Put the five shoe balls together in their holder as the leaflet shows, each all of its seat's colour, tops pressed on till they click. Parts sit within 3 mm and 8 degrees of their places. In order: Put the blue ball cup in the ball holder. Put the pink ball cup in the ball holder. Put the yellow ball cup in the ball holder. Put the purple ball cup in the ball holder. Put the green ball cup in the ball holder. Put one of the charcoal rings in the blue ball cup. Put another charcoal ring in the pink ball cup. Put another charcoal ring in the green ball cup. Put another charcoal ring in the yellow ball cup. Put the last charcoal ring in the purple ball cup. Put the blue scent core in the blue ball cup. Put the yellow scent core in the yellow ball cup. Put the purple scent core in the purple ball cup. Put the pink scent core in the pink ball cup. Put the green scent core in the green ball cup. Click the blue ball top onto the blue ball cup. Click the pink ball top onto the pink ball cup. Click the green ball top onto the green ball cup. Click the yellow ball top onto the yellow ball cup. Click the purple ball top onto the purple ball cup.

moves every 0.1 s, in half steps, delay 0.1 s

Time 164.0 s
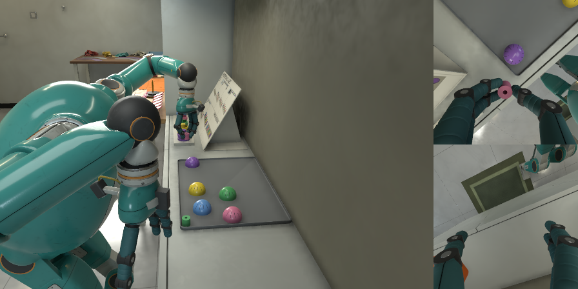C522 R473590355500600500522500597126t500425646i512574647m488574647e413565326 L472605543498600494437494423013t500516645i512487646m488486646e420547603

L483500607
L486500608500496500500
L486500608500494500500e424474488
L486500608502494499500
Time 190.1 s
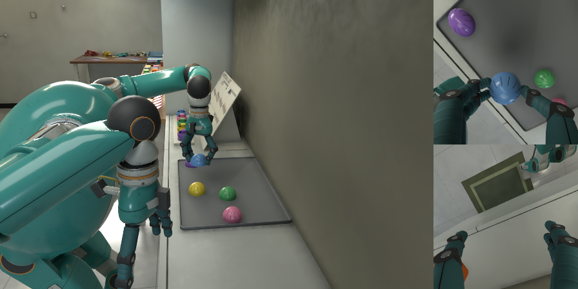C522 R473590355500600500522500597126t500425646i512574647m488574647e413565326 L487606491501600499591499459046t500532645i512469646m488468646e474552568

L487500607501448502500
L489496606503448501500
L487492605503448501500
L485494606501448502500
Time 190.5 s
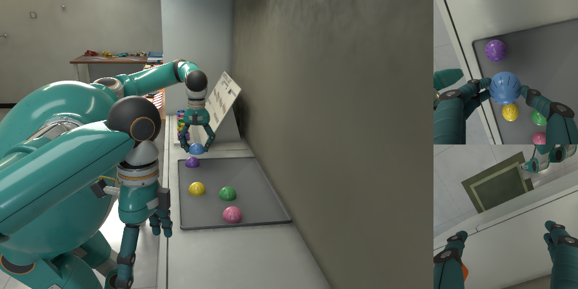C522 R473590355500600500522500597126t500425646i512574647m488574647e413565326 L484606514500600500600500499046t500532645i512469646m488468646e457551587

L484498609501448502500
L484500609500450500500
L481498608500450500500
L480496606503448501500
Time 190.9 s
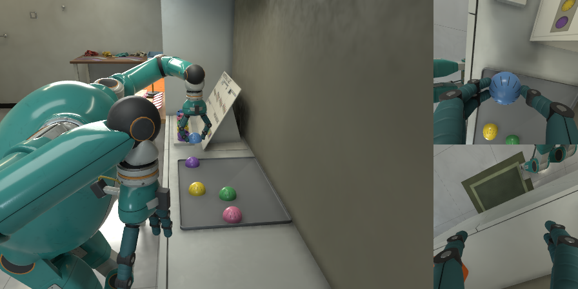C522 R473590355500600500522500597126t500425646i512574647m488574647e413565326 L481605539500600499592500538046t500532645i512469646m488468646e433548600

L484498604503448501500
L486500603500448500500
L486500603500448500500
L488502604502448499500
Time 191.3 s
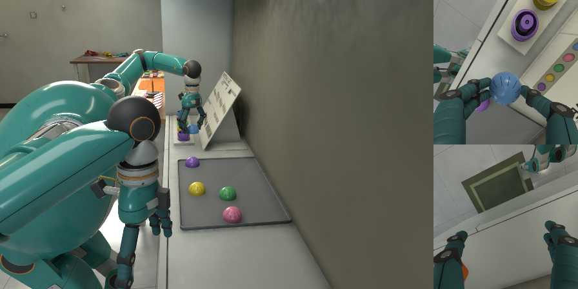C522 R473590355500600500522500597126t500425646i512574647m488574647e413565326 L477605562500600499570500572046t500532645i512469646m488468646e412544603

L490504603503448501500
L487504605501448502500
L485504606500448500500e454492495
L485500606502450499500e465498496
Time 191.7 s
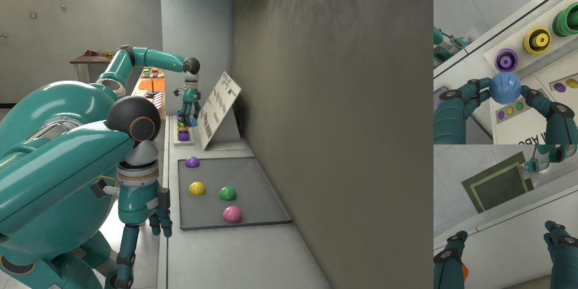C522 R473590355500600500522500597126t500425646i512574647m488574647e413565326 L474606586499600499536501593046t500532645i512469646m488468646e400541603

L486496608502448499500
L486498610502448499500
L487504611501448502500
L488504609501448502500
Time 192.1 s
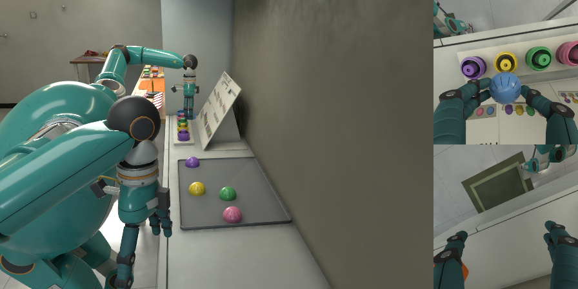C522 R473590355500600500522500597126t500425646i512574647m488574647e413565326 L471605610500600499496501600046t500532645i512469646m488468646e397541602

L488504602502448499500
L484504604502448499500
L482502605502448499500
L485500606503448501500
